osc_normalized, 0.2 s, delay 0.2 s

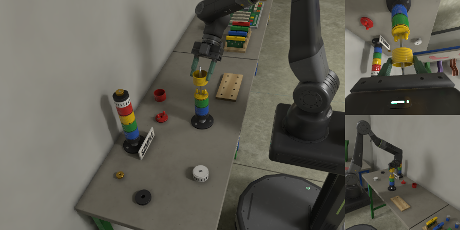R 467 -12 250, 13 69 -71, -98 19 0, 56. Base. Camera 200 856 911, 31 -66 -69, -94 -34 -10

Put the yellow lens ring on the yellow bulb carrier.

[0.003, -0.006, -0.094, 0.000, 0.000, 0.000, 0.15, 0.000, 0.000, 0.000]
